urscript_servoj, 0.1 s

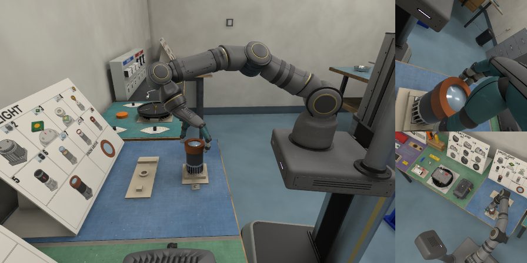R joints 10 58 55 59 -12 100 -121, 459 186 935, 0 2 -100, -91 40 0, 72, tips 13 -3 105, 18 81 105, 3 81 106. Torso joints 505. Base. Camera 377 730 1256, 12 -88 -45, -99 -13 0
servoj([0.1664, 1.0163, 0.9519, 1.0351, -0.2117, 1.7404, -2.1055])
rq_move(28)
set_thumb([0.013, -0.003, 0.105])
set_index([0.018, 0.081, 0.105])
set_middle([0.003, 0.081, 0.106])
set_torso([0.505])
set_base([0.000, 0.000, 0.0000])

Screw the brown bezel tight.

servoj([0.0592, 1.0719, 0.9370, 0.9087, -0.3143, 1.8955, -2.2731])
rq_move(50)
set_thumb([0.013, 0.002, 0.105])
set_index([0.018, 0.076, 0.105])
set_middle([0.003, 0.075, 0.106])
set_base([0.000, 0.000, 0.0001])
